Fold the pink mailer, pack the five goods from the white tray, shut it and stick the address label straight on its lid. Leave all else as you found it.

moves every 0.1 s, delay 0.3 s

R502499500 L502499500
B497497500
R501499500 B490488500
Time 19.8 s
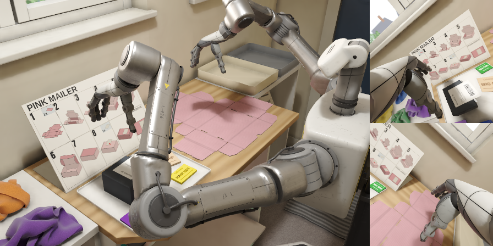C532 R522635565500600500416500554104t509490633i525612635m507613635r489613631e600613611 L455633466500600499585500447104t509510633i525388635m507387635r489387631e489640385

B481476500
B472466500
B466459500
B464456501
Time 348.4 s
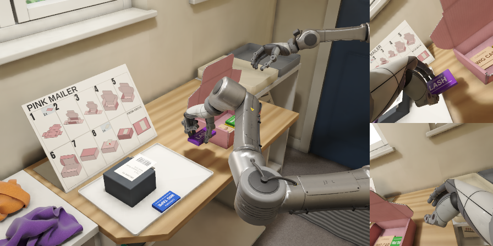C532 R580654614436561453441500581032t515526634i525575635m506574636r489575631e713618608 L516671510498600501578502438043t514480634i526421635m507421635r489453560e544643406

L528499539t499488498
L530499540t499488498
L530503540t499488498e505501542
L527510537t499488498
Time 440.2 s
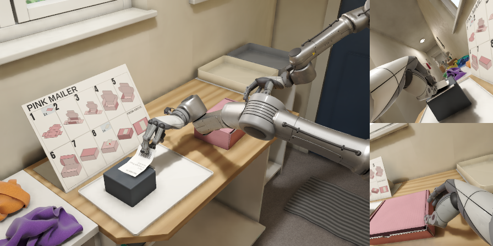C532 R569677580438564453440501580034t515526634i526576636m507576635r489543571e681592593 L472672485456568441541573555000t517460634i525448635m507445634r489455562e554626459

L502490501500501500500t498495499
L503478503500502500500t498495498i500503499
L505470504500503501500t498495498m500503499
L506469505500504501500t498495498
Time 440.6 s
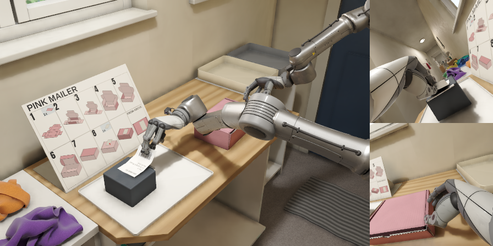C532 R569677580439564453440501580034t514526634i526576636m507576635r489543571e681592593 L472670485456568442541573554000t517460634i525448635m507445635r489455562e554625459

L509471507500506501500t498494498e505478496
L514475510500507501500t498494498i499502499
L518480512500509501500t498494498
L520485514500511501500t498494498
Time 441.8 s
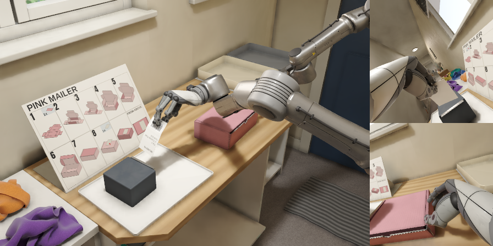C532 R569677580438564453440501580034t515526634i526576636m507576635r489543571e681592593 L482651494442566452549575544000t517460634i526448635m507446635r489455562e557606452

R500504500t499497501 Lt498495498
Lt498494499m500502499
Lt498494499
Rt499497501 L505500502500502501500t498494499
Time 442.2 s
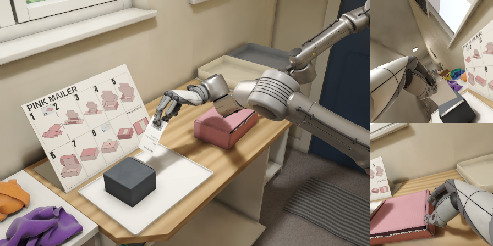C532 R569677580439564453440501580033t515527634i526576636m507576635r489543571e681592593 L482651494442566452549575545000t517460634i526447635m506447634r489455562e558606452

L510500506500505501500t498495498
Rt499496500 L516500511500508502500t498495498m500503498e503493500
L521501514501510502500t498495498
L525501518501512502500t498495498
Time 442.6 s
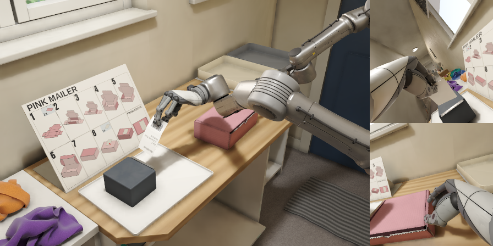C532 R569677580439564453440501580033t515526635i526576636m507576635r489543571e682592593 L483651495441566454550575543000t517460634i526447635m507446635r489455562e558605451

L528500520500514503500t498495498e505492500
L529500521500515503500t498495498
R500503498 L530502520501515503500t498494498
R499504498 L530503519501514503500t498494498e504494503
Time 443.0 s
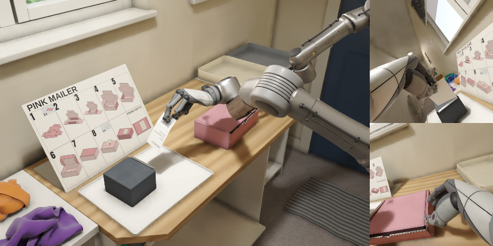C532 R569678580439564454440501580034t514526634i526576636m507576635r489543571e682592593 L492651502432564464553577535000t517460634i526447635m507447634r489455562e559601450

L529503519501514502500t498494499
L529503520500515502500t498494499
R499505498 L528503520500515503500t498494498e504497505
L527502521501515503500t498495498
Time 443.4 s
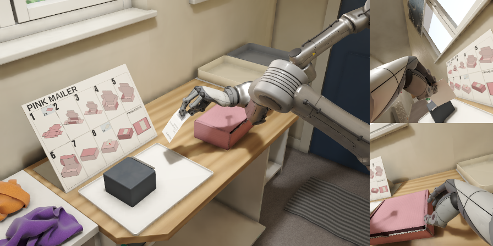C532 R569678580439564454440501580034t515526634i526576636m507576635r489543571e681592593 L504652512422560481556580524000t517460634i526447635m507447634r489455562e561598450

L526502523501515503500t498495498
L526503523501515503500t498495498e504500509
L526505524501515503500t498495498
L527504525501515503500t498494498e505501512
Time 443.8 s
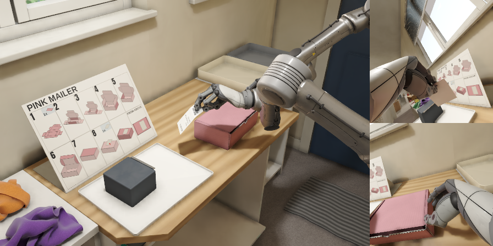C532 R569678580439564453440501580034t515526634i526576636m507576635r489543571e681592593 L516653522417556500556582511000t517460634i526447635m507447634r489455562e563597452

R499504498 L526504525501515502500t498494499
L526504525500515503500t498494499
L526505525500515503500t498494498e496513508
L525505525501515503500t498494498e493517505
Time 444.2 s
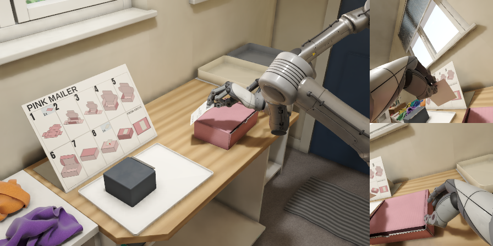C532 R569678580439564453440501580034t515526634i526576636m507576635r489543571e681592593 L528654534417552519553585500000t517460634i526448635m507447634r489455562e565597457

L523505524501516503500t498495498e490520503
L522507523501516503500t498495498e490521503
L520508522501515503500t498495498e489524502
Rt499496501 L516509518501514503500t498494499e488526499
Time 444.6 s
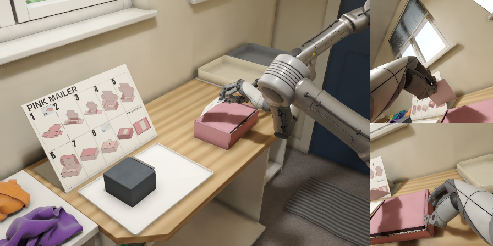C532 R569678580439564453440501580034t515526634i526576636m507576635r489543571e681592593 L539656547421549537548587489000t517460634i526447635m507447634r489455562e563603460

L511508513501512502500t498494499e488524496
L506506509501509501500t498494498
L503504506501506501500t498494498
L502502503t497495498
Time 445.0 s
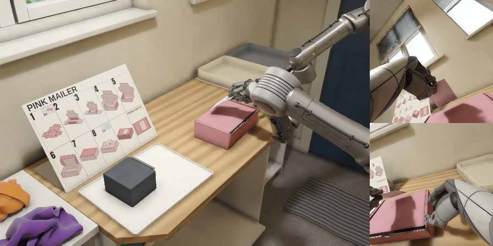C532 R569678580439564453440501580034t515526634i526576636m507576635r489543571e681592593 L548660557428545553541589480000t517460634i526447635m507447634r489455562e559612460

Lt497495498
Lt497495498
Rt499495501 Lt498494498
Lt498494498
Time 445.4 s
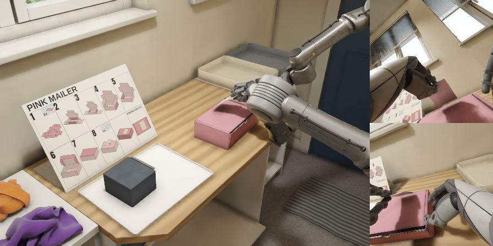C532 R569678580439564453440501580034t515526634i526576636m507576635r489543571e681592593 L549661560431544558539590478000t517460634i526447635m507447634r489455562e558614460

Lt498494499
L499500498t498494499
Rt499495500 L498499498t498494498
Lt497494498
Lt497495498
Lt497495498
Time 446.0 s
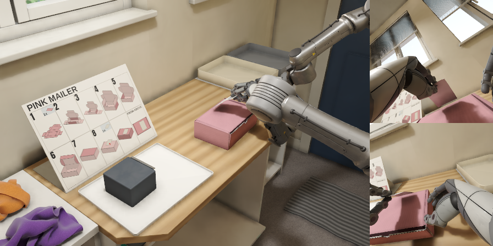C532 R569678580439564453440501580034t515526634i526576636m507576635r489543571e681592593 L549661559431544558539590478000t517460634i526447635m507447634r489455562e558614460

Lt497495498
Rt499496501 L500501499t497494498
L500503499t498494498
L500505499t498494499
L500506499t497494499
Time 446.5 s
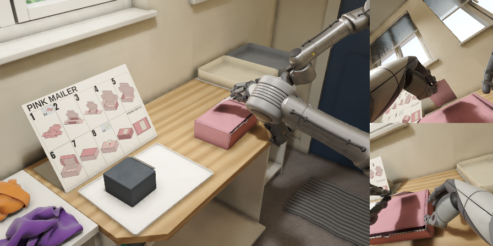C532 R569678580439564454440501580034t515526634i526576636m507576635r489543571e681592593 L549661559431544558539590478000t517460634i526447635m507447634r489455562e558614460

L500505499t497494498
L500504499t497494498
L501504498t497495498
L502505497t497495498
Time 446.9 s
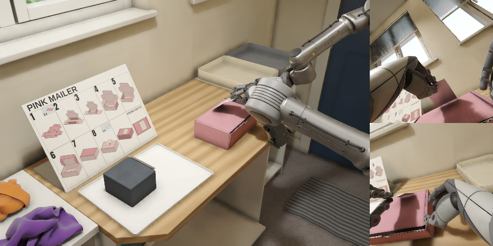C532 R569678580439564453440501580034t515526634i526576636m507576635r489543571e681592593 L549664559431544558539590478000t517460634i526447635m507447634r489455562e558616461

Rt499496502 L503506497t497494498e496512500
L504507496t497494498e494517498
Rt499496501 L504508496t497494498
L503509496t497494498
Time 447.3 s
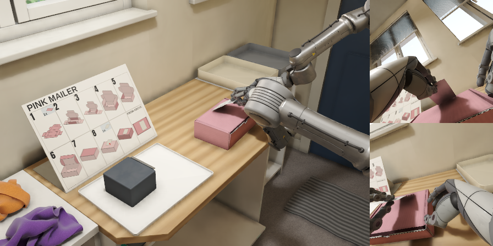C532 R569678580438564454440501580034t515526634i526576636m507576635r489543571e681592593 L550666559431544558539590478000t517460634i526447635m507447634r489455562e557618461

L502508497t497494498
L502508497t497494498
L503509497t497494498
L502509498t497494498
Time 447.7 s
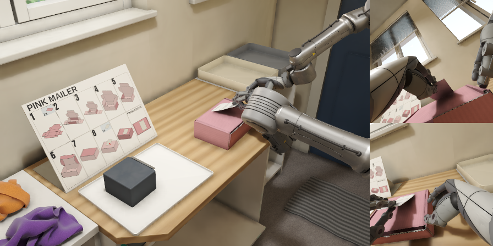C532 R569678580439564453440501580034t515526634i526576636m507576635r489543571e681592593 L551670558431544558539590478000t517460634i526447635m507447634r489455562e555623461

L501507498t497494498
L500505498t497494498
Rt499495501 L500503498t497494498
Lt497494498
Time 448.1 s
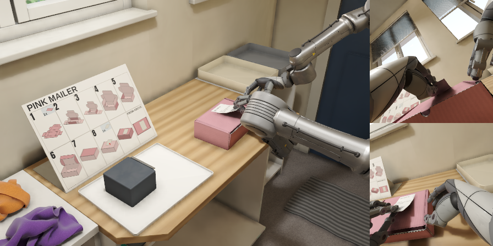C532 R569678580439564453440501580034t515526634i526576636m507576635r489543571e681592593 L552673557431544558539590478000t517460634i526447635m507447634r489455562e555626462

L500500499t497494498
Rt499495500 Lt497494498
Lt497494498
L500500499t497494498
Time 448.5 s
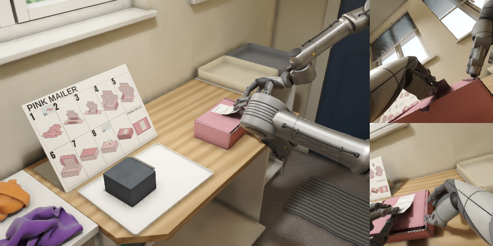C532 R569678580439564453440501580034t515526634i526576636m507576635r489543571e681592593 L552674557431544558539590478000t517460634i526447635m507447634r489455562e555627462

L501500498t497494498
L502499498t497494498
Lt497494498
L501500499t497494498
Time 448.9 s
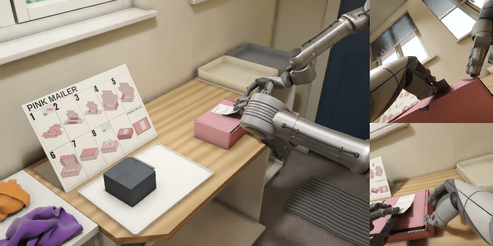C532 R569678580439564453440501580034t515526634i526576636m507576635r489543571e681592593 L553674557431544558539590478000t517460634i526447635m507447634r489455562e555627462

L501500498t497494498
L501500498t497495498
Rt499496501 Lt497494498
Lt497494498
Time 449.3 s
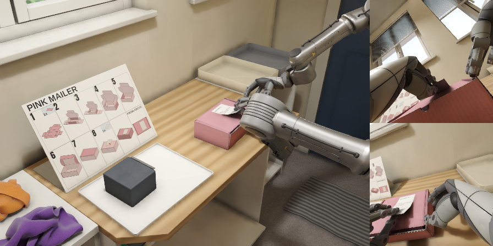C532 R569678580439564453440501580034t515526634i526576636m507576635r489543571e681592593 L553674556431544558539590478000t517460634i526447635m507447634r489455562e555627462

Lt497494498
Lt497494498
R500499499e500504503 Lt497494498
Re504511508 Lt497494498
Rt499496501e508520514 Lt497494498
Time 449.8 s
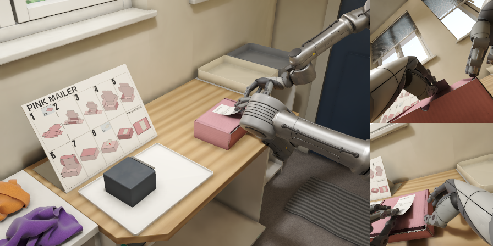C532 R569678580439564453440501580034t515526634i526576636m507576635r489543571e681592593 L553674556431544558539590478000t517460634i526447635m507447634r489455562e555627462

Re510524516 Lt497494498
Re510526517 Lt497494498
Rt500498501e510528516 Lt497494498
Re509530516 Lt497494498
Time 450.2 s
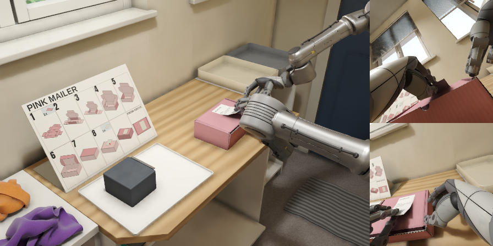C532 R569678580439564454441501581035t514525635i526576636m507576635r489543571e685598597 L553675556431544558539590478000t517460634i526447635m507447634r489455562e555627462

R500501498t500498500e509531515 Lt497494498
Re508533514 Lt497494498
Re508535513 Lt497494498
R500500499501500500500t501504500i500496500m500497500e505527510 Lt497494498
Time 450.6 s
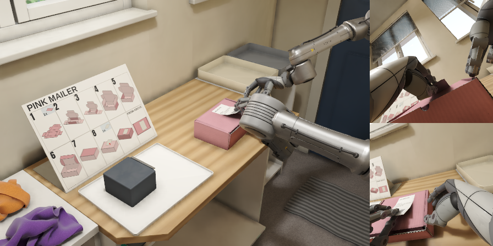C532 R569678580439564454441501581035t514525635i526576636m507576635r489543571e690609604 L553675556431544558539590478000t517460634i526447635m507447634r489455562e555627462

R499498499502499498500t501505500i500494500m500495500 Lt497494498
R498493499503499496500t501506500i500494500m500495500 Lt497494498
R496486499505498494500t501505500i500494500m500495500 Lt497494498
R493483499507498492500t501505500i500494500m500495500 Lt497494498
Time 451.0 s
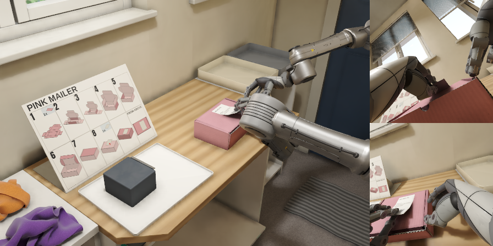C532 R569678580440566455440501580029t515528635i526572636m507573635r489543571e693617607 L553674556431544558539590478000t517460634i526447635m507447634r489455562e555627462

R488486498508497491500t501505500i500494500m500495500 Lt497494498
R483491496509497490500t501505500i500494500m500495500 Lt497494498
R480493496509497489500t501505500i500494500m500495500 Lt497494498
R479494495509497489500t501505500i499494500m500495500 Lt497494498
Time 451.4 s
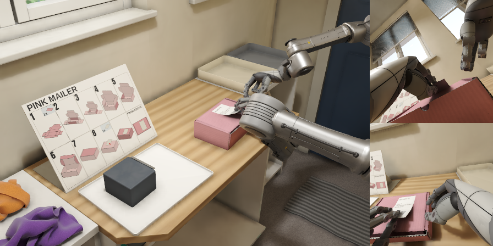C532 R565672580451578461437500578014t516535634i526564636m507566635r489543571e688611604 L553675556431544558539590478000t517460634i526447635m507447634r489455562e555627462

R478494495509498490500t501505500i499494500m500495500 Lt497494498
R479495494509498490500t501505500m500495500 Lt497494498
R479495494510497490500t501505500i500497499m500495500 Lt497494498
R479496494510497490500t500501500i500498499m500499500 Lt497495498
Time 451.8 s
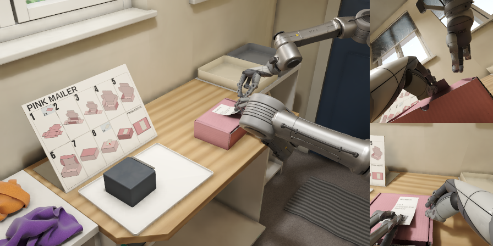C532 R558671579464588469435500576002t517540635i526558636m507560635r489543571e674607599 L553675556431544558539590478000t517460634i526447635m507447634r489455562e555627462

R479497492509498490500t500506498i499496499m500497499r500500499 Lt497495498
R479498489509498490500t501511496i499494498m499495497r500500497 Lt497494499
R478500486510497490500t501514495i498492497m499494497r500500497 Lt498494499
R479503484510497490500t501513495r500500497 Lt498494498
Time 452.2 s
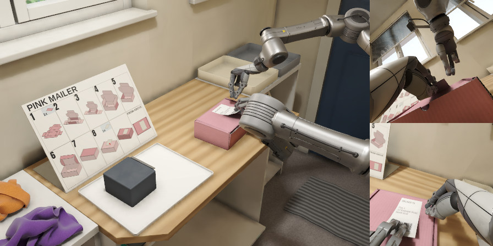C532 R549670577479596480431500573000t517544634i526555636m507556635r489543571e660604591 L553675556431544558539590478000t517460633i526448635m507447634r489455562e555627462

R480505484509498490500t501512495r500500497 Lt497494498
R483507486507498492500t501512495r500500497 Lt497495498
R488509489505499495500t501511496r500500497 L501499499t497494498
R493510493503499497500t501511496r500501497 Lt497494498
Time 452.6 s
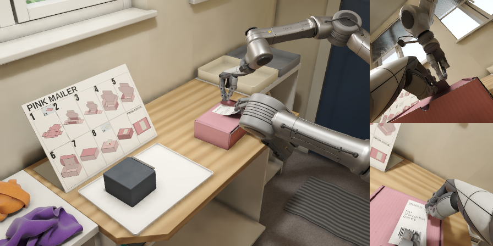C532 R540671572495600493429502570000t518547633i526555636m506553634r489543567e645604580 L553675556431544558539590478000t517460634i526447635m507447634r489455562e555627462

R497509496502499499500t501511496r500501497 Lt497494498
R499506498t501512496 Lt497494498
Rt501512496r500501498 Lt497494498
Rt501512496 Lt497494498
